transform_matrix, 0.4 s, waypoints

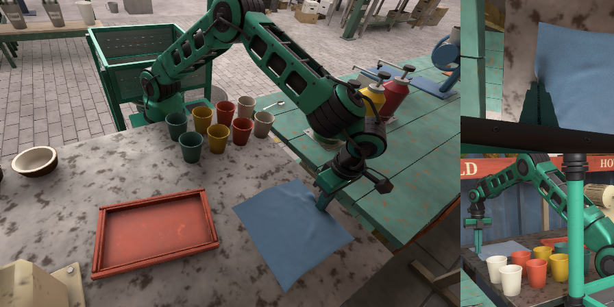R 948 177 15, 0 8 -100, -3 -100 -8, 2. Camera 1082 -288 558, -57 43 -70, 52 85 10
matrix: 1.000 -0.025 0.003 0.948 -0.025 -0.997 0.078 0.177 0.001 -0.078 -0.997 0.015; gripper: 0.002

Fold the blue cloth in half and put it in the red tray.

matrix: 1.000 -0.025 0.007 0.948 -0.026 -0.931 0.363 0.167 -0.002 -0.363 -0.932 0.021; gripper: 0.000
